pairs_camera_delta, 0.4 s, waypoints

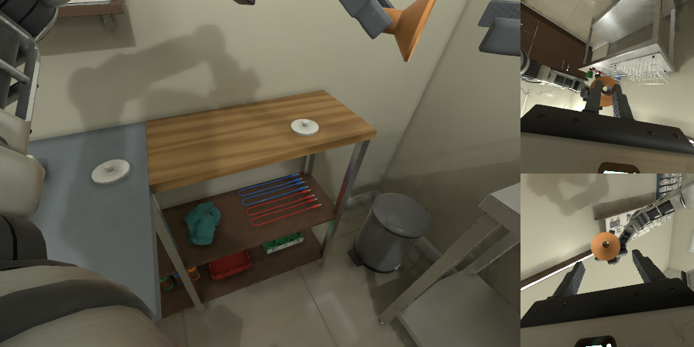R 199 -123 198, -84 -37 40, -54 57 -61, 84. L 119 -155 242, 67 73 10, 55 -59 59, 20. Base. Head 33 43. Camera 393, 0 -73 -68

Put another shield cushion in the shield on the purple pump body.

R: position x=+0 y=+0 z=+0 | L: position x=+5 y=+1 z=-9 rotation rx=-2.2 ry=+0.5 rz=-1.1 grip=-20 | base forward=+0 left=+0 turn_left=+0.0
